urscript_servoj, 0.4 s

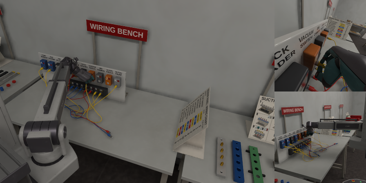R joints -42 91 159 -43 -89 124, 646 347 166, 39 11 -91, 28 -96 0, 0, tips 17 37 104, 19 58 103, 7 32 70, -8 28 64, -17 31 57. Torso joints 680. Base. Camera -261 -678 1047, 68 44 -58, 58 -81 6
servoj([-0.7319, 1.5886, 0.159, -0.7540, -1.5498, 2.1601])
rq_move(255)
set_thumb([0.017, 0.037, 0.104])
set_index([0.019, 0.058, 0.103])
set_middle([0.007, 0.032, 0.070])
set_ring([-0.008, 0.028, 0.064])
set_little([-0.017, 0.031, 0.057])
set_torso([0.680])
set_base([0.000, 0.000, 0.0000])

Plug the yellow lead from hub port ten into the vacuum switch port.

servoj([-0.7360, 1.5876, 0.155, -0.7537, -1.5507, 2.1602])
set_thumb([0.020, 0.049, 0.097])
set_index([0.022, 0.046, 0.096])
set_ring([-0.008, 0.029, 0.063])
set_little([-0.016, 0.031, 0.057])
set_base([0.000, 0.000, 0.0001])
